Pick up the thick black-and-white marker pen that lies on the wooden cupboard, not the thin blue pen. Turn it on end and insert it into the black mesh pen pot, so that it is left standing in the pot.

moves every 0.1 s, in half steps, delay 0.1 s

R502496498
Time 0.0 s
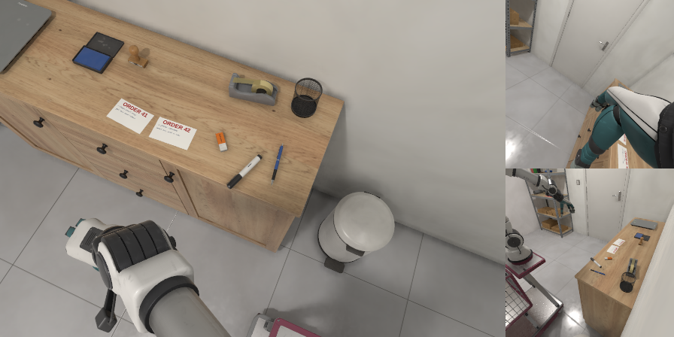C567 R439660274500600500408500539096t515488623i521606624m504606625r487607622e528572203

hold
Ri501500500r500489501
Ri502500500m501500500r500458494
Rm502500500r502437467
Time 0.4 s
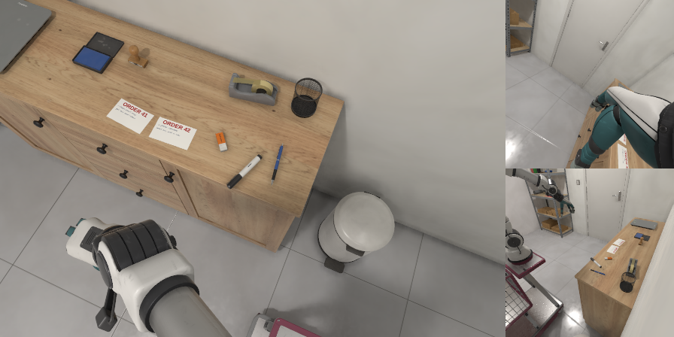C567 R439660274500600500408500539096t515488623i522605624m504606625r487588622e528572203

Rm502500500r503451448
Ri501500500r502480459
Rr501497481
Rr500499493
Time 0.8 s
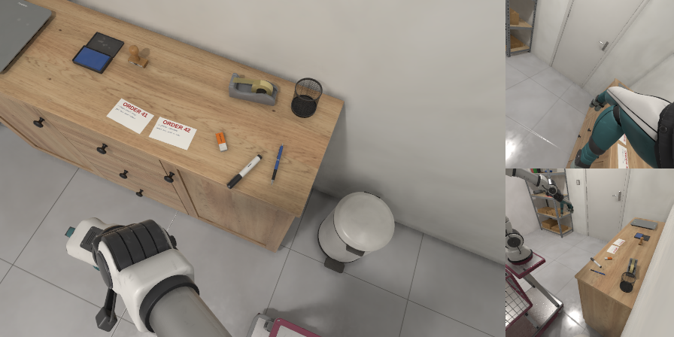C567 R439660274500600500408500539096t515488623i524605624m506606625r490540571e528572203

Rt500501500i500499500m500499500r500500495
R502498498t500512501i500485501m500488500
R504498500i500485501
R508500506t500514501i500488500m500488500
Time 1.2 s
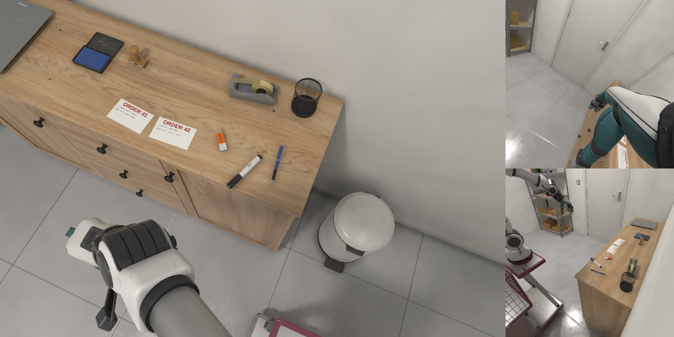C567 R439660274500600500408500539087t515495624i524595626m506599625r490540567e528572203

R513502511500502500500t500512500i500489500m500488500
R517506519498504502500t500513500i500488500m500488500
R521506525t500511500i500495500m500488500
R528508531498504502500t500504500i500496500m500495500
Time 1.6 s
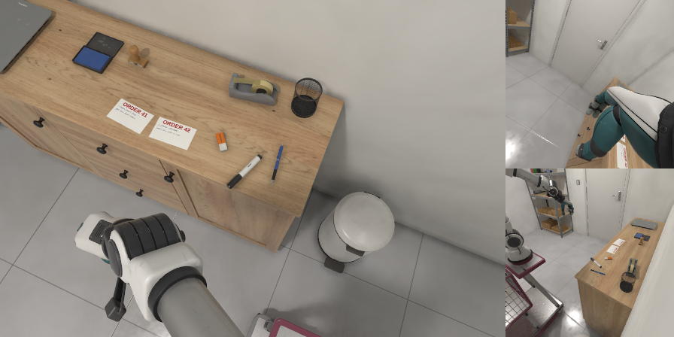C567 R442662278499600499409500541053t515512624i524580625m506582625r490540566e527572204

R534510536498504500500t500503500m500496500
R540512542498504500500t500502500i500497500
R545514548498506502500t501511498i500494499m500493498r500501498
R545516550498506502500t500504500i500497500m500497500r500500499
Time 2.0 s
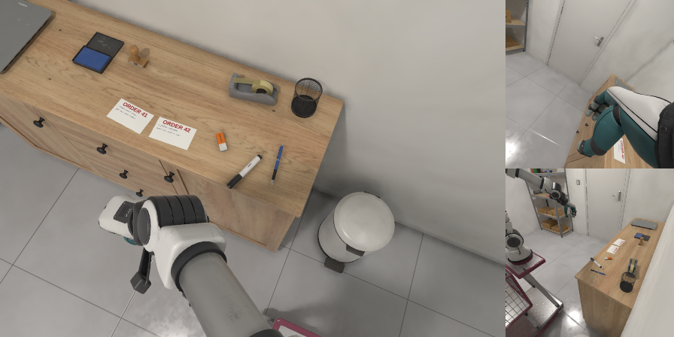C567 R450665287498600497410500544043t515518624i524576625m506577625r490540566e525572207

R545518554498506502500t500498500i500501500m500501500
R547520558498506502500r500500501
R554528565496506502500
R558530567496508502500i500501500
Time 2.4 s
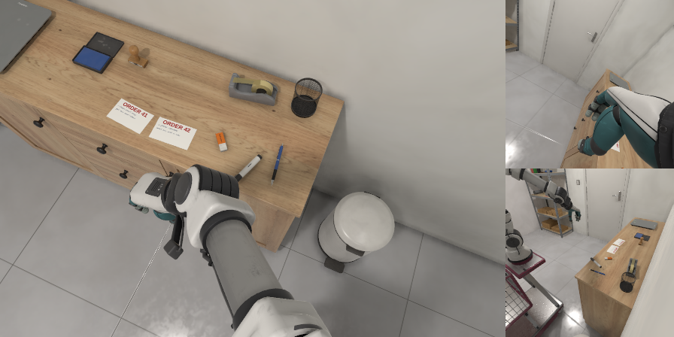C567 R458669298497600495412499547045t515517624i524577625m506577625r490540566e521572212

R562528571496508502500
R564526575498508502500
R564528577498508502500
R564530575496508502500
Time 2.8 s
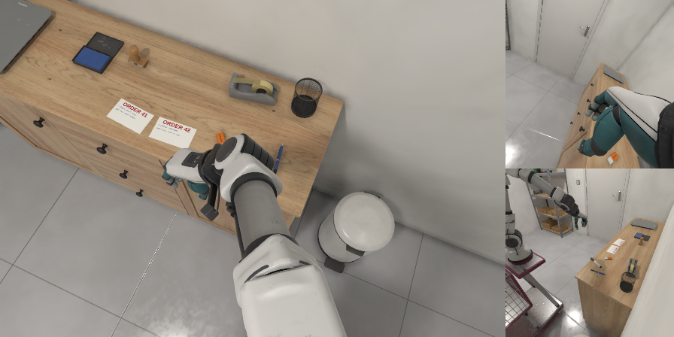C567 R472676315494600493415499553046t515516624i524578625m506578625r490540566e513576227

R564536571496508502500
R562544567496508502500
R560548565498508502500
R558548563498508502500
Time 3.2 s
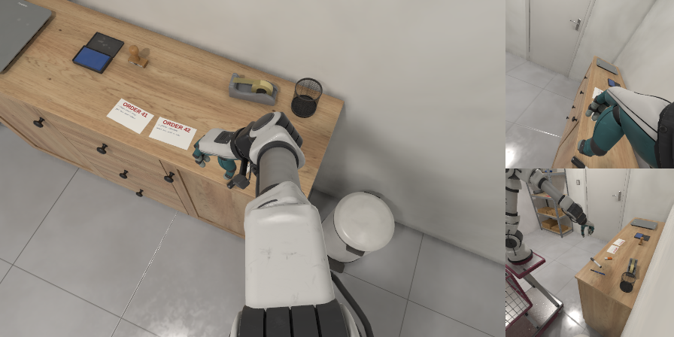C567 R485685330492599490418499557046t515516624i524578625m506578625r490540566e509582243

R553546559496508504500
R549544555496508502500
R547544554498508502500
R543544548498508502500
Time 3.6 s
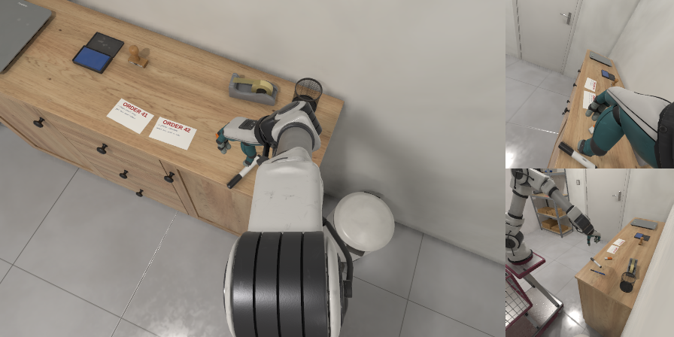C567 R494694341490599488421500561046t515516624i524578625m506578625r490540566e508588255

R540548542498508502500
R536548536496508502500
R532542530498506502500
R523540525498506502500
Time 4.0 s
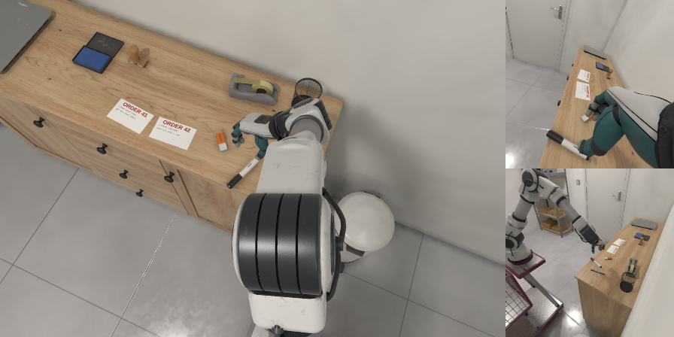C567 R503706351487598486425500566046t515516624i524578625m506578625r490540566e510598270

R517542519498506502500
R511540513
R511536509500502500500
R508532508500502500500e497526526
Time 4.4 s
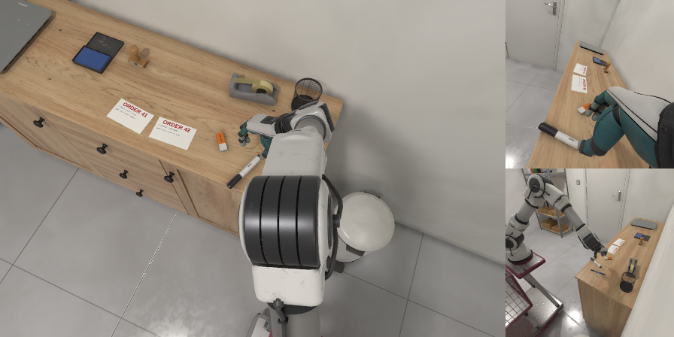C567 R505714354486598485426500568046t515516624i524578625m506578625r490540566e511602276

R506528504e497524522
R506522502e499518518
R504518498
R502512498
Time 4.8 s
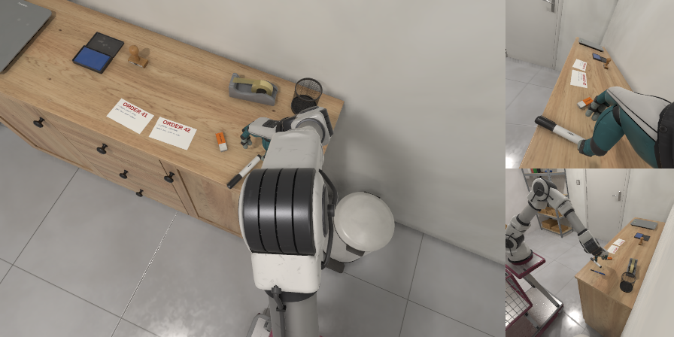C567 R506720355486598485427500568046t515516624i524578625m506578625r490540566e511607280

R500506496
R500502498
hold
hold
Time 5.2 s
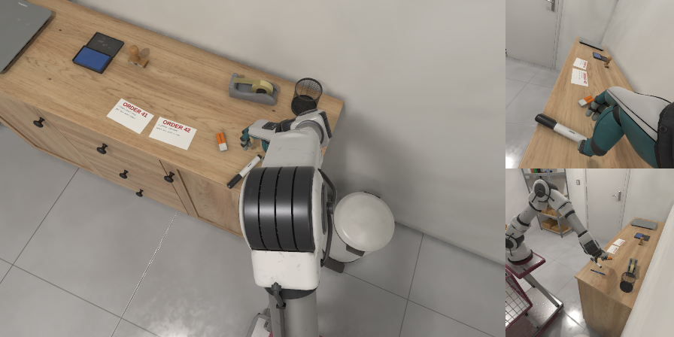C567 R506722355486598485427500568046t515516624i524578625m506578625r490540566e511608281

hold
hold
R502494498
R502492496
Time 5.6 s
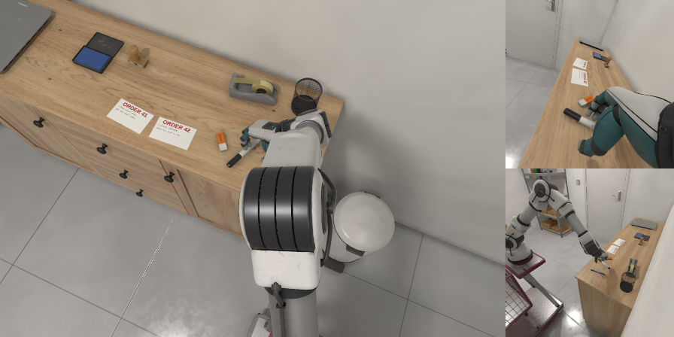C567 R506722355486598485427500568046t515516624i524578625m506578625r490540566e511608281

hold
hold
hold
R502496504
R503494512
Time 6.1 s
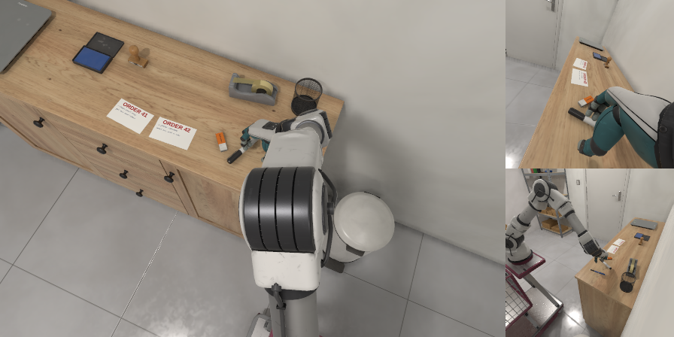C567 R506722355486598485427500568046t515516624i524578625m506578625r490540566e511608281

R501496526
R500496534
R502498542500502500500
R504498544
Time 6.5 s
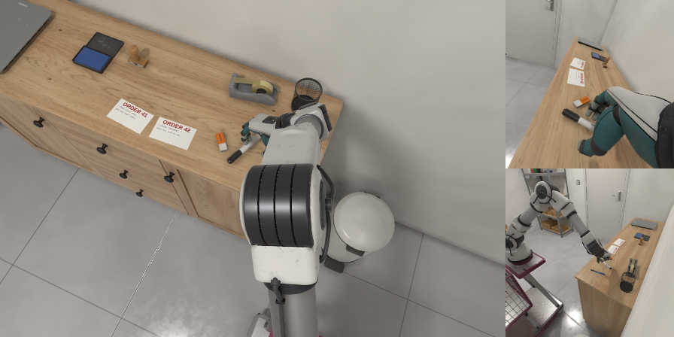C567 R506721361486598485427500568046t515516624i524578625m506578625r490540566e511612284

R504504540
R502506536502502502500
R502508530
R503510522500502500500
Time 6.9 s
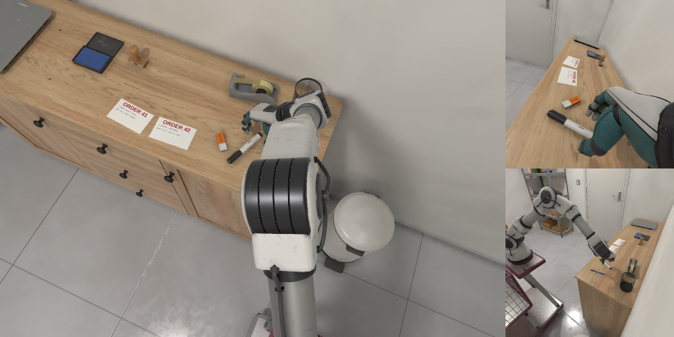C567 R507723370485598485428500569046t515516624i524578625m506578625r490540566e512617289

R503512516500502500500
R503514512
R502518506
R500518500
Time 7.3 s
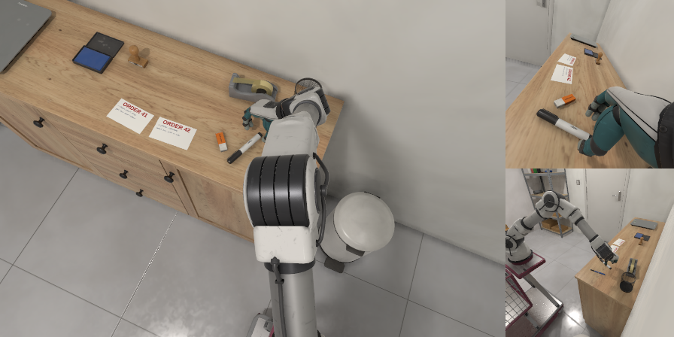C567 R507726374485598485429500570046t515516624i524578625m506578625r490540566e513621291

R498518498
R498516498
R500510498
R502506498
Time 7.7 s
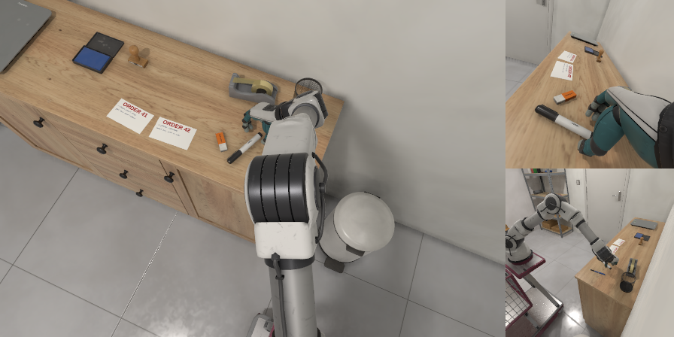C567 R507730374485598485428500570046t515516624i524578625m506578625r490540566e513623292

hold
hold
hold
R502498498
R502500498
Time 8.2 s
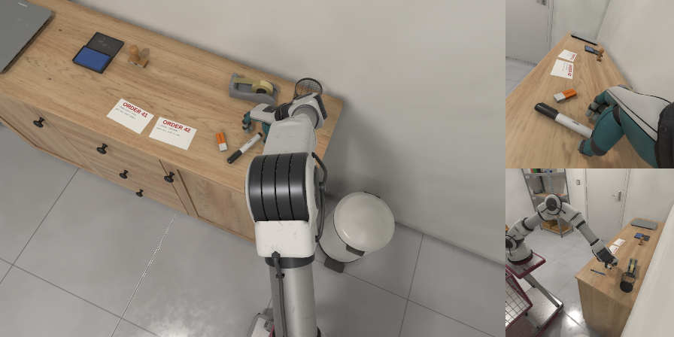C567 R507732374485598485429500570046t515516624i524578625m506578625r490540566e513624293

R502504498
R500504498
R500502498
R500500496
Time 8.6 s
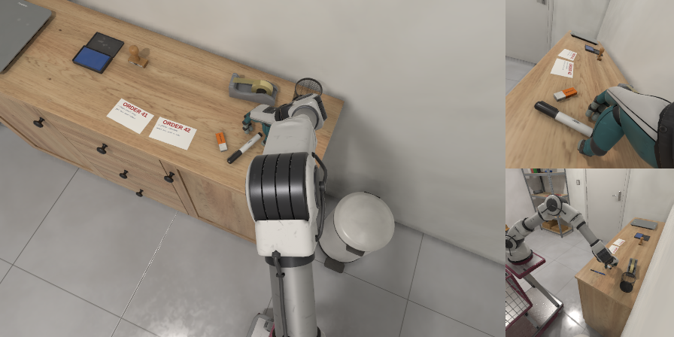C567 R507733374485598485429500570046t515516624i524578625m506578625r490540566e513625293

R502500496
hold
hold
hold
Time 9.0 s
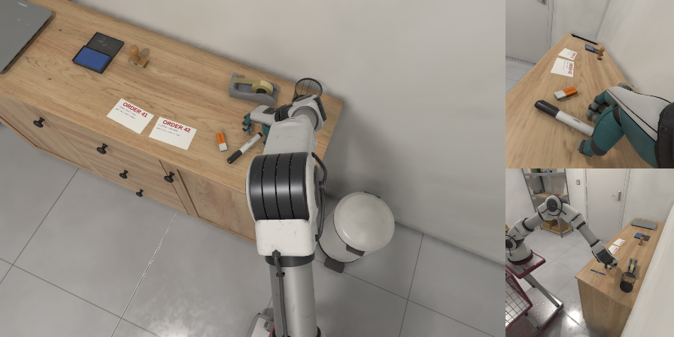C567 R507734374485598485429500570046t515516624i524578625m506578625r490540566e514625294

R500498498t500505500i500495500m500496500
R500500498e492508502
Rt500505500i500495500m500496500
Rt500504500i500495500m500496500
Rt500503500i500495500m500496500
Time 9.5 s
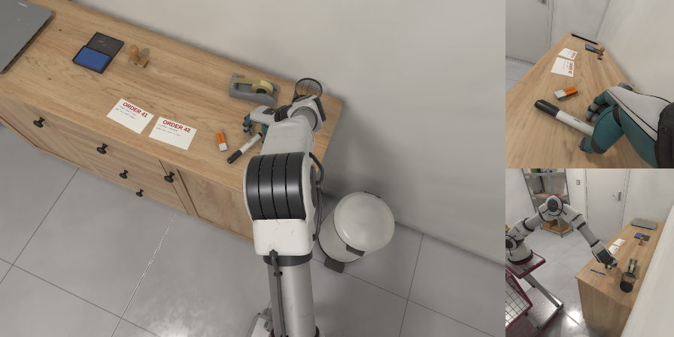C567 R507734374485598485429500570036t515521624i524572625m506573625r490540566e513625294

Rt500503500i500495500m500496500
Rt500504500i500495500m500496500
Ri500495500m500496500
Rt499504500i500495500m500496500
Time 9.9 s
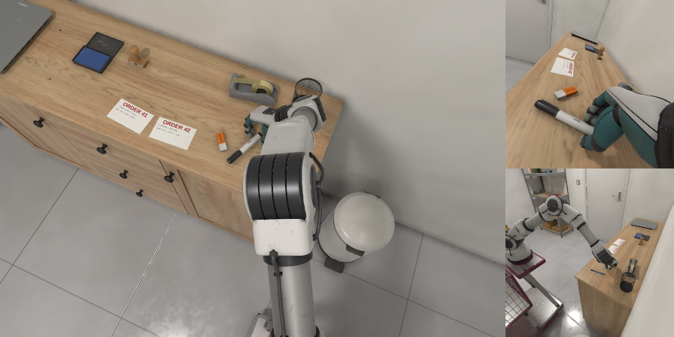C567 R507734374485598485429500570026t516525624i524565625m506568625r490540566e513625294

Rt499504500i500495500m500496500
Rt500504500i500495500m500496500
Rt500504500i500495500m500496500
Rt500504500i500495500m500496500
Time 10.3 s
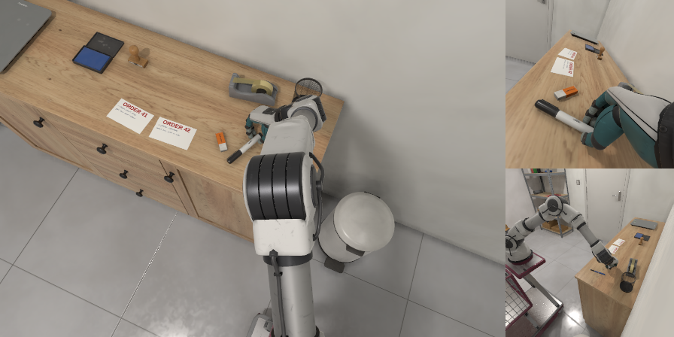C567 R507734374485598485429500570015t515530624i524559626m506562625r490540566e513625294

Rt500499500i500500499m500496500
Ri500501499m500496500
Rm500495500
Rt500505499i499499500m500500499
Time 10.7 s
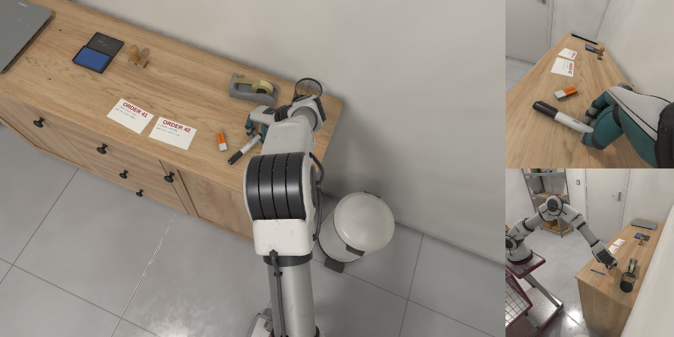C567 R507734374485598485429500570015t515528625i524559625m506558625r490540566e513625294

Rt501513497i499495499m500498498r500500498
Rt502518495i499492498m500495497r500500497
Rt501517495i499492497m500492497r500500497
Ri498491497r500500497
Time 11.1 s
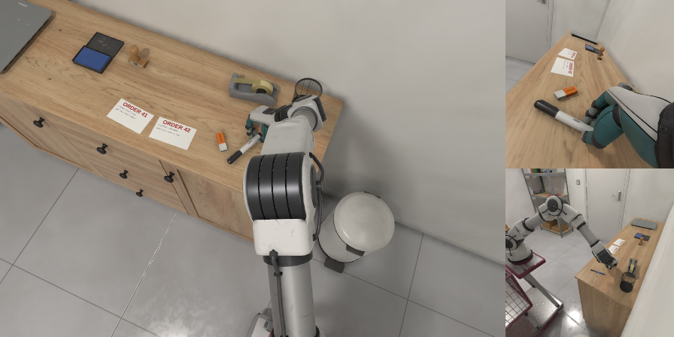C567 R507734374485598485429500570011t515532624i524558625m506559625r490540563e513625294

Rm499492496r500500497
Rr500500497
R502494498r500501497
R502492498
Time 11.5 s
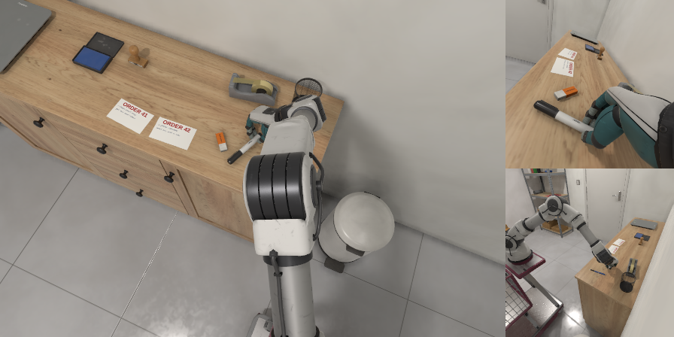C567 R507734374485598485429500570011t515532624i523557625m506558625r490541559e513625294

R502486498m500493497r500501497
R502480498
R502474498
R502470498r500501499
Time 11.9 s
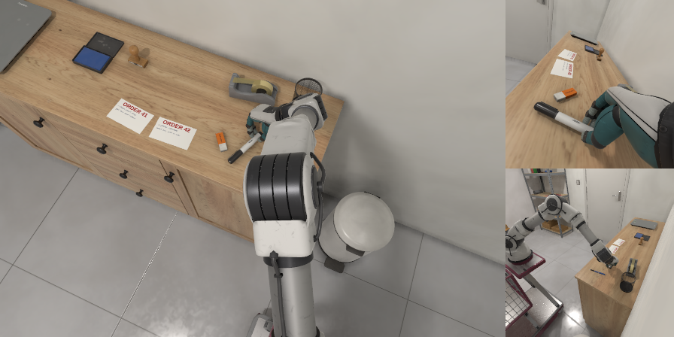C567 R507732374485598485429500570011t515532624i523557625m506558625r490542557e513624293

R502466498
R504462498
R504460498502500498500
R504456500
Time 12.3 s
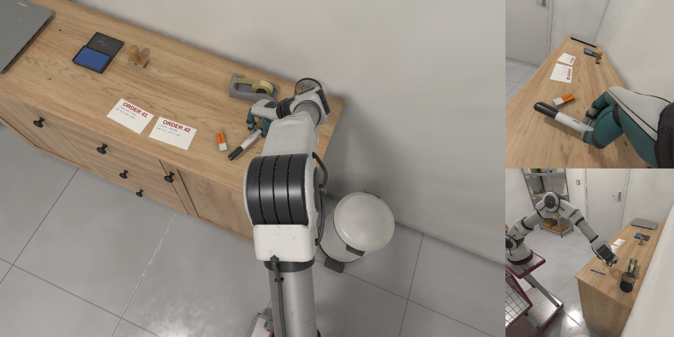C567 R508725374485598485429500570011t515532624i523557625m506558625r490543556e513621291

R504452500504500496500
R506448502506500494500
R506446502510500491500
R508446504511500489500
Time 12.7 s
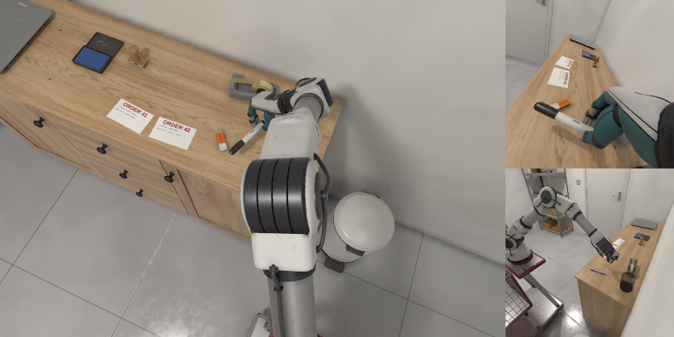C567 R509716375489599489429500570011t515532624i523557625m506558625r490543556e512616287

R510446503513500487500
R510446503513500487500
R512444505515500485500e480474473
R515444509517500483500
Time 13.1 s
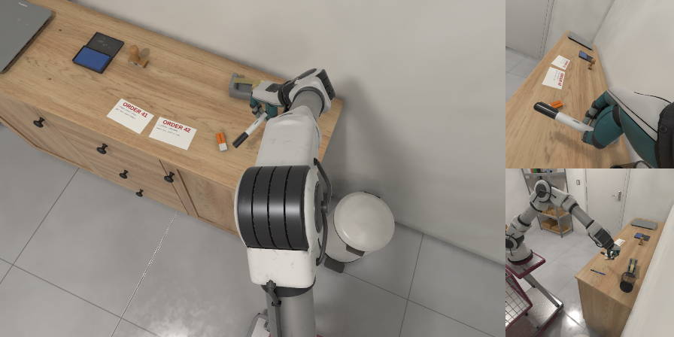C567 R511706376498600498429500570011t515532624i523557625m506558625r490543556e510609282

R515446511519500481500
R517450511521500481500
R517452511521500479500
R521456511521502479500
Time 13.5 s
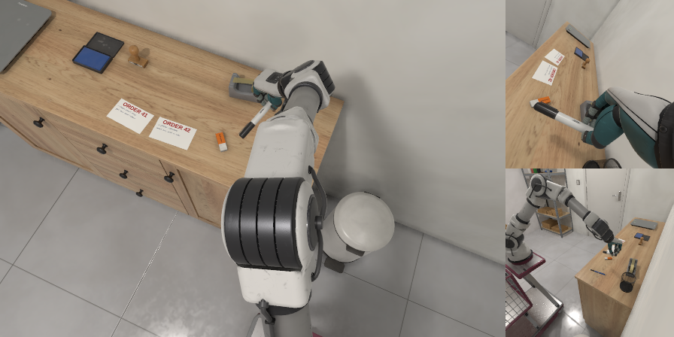C567 R515694380513598513429500570011t515532624i523557625m506558625r490543556e506602274

R523458509523500477500
R525462509525500477500
R525464513525500477500
R523466517525500477500
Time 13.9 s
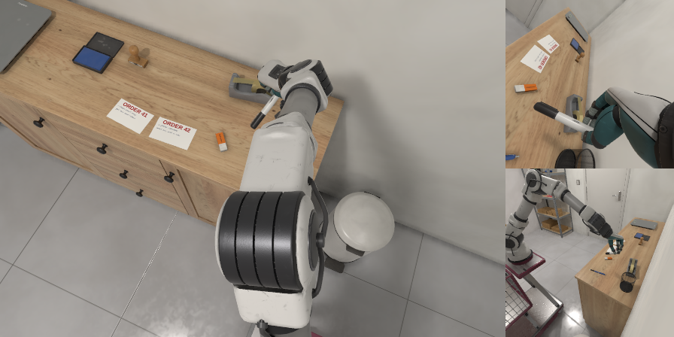C567 R521687384529591529429500570011t515532624i523557625m506558625r490543556e506597268

R525466519525500477500
R527468517525500477500
R527472517525500477500e518488491
R527478515525500475500e516492495
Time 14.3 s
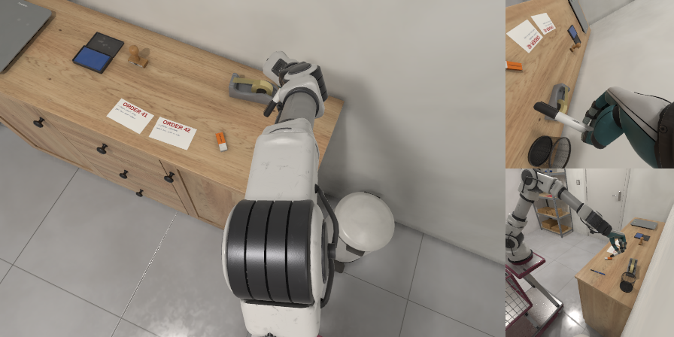C567 R526680389543579544429499570011t515532624i523557625m506558625r490543556e508594265

R527484515525500475500e488504501
R527488515523500477500e442522509
R527490517523500477500e387550520
R527488517523500477500e355578526
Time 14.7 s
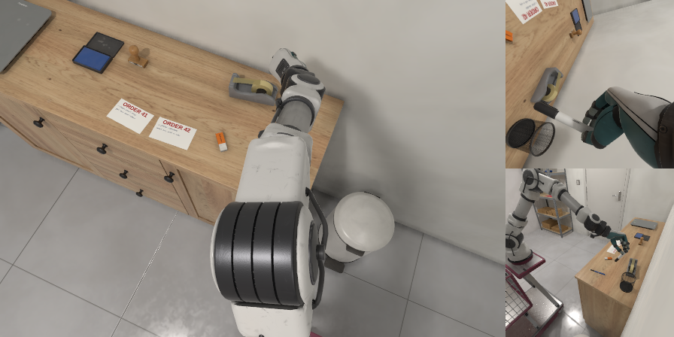C567 R532678393555563555429500570011t515532624i523557625m506558625r490543556e498598266

R523484515525500477500e353600530
R523484515523500479500e372612533
R521488517521500481500e396618536
R521494515521500481500e418618535
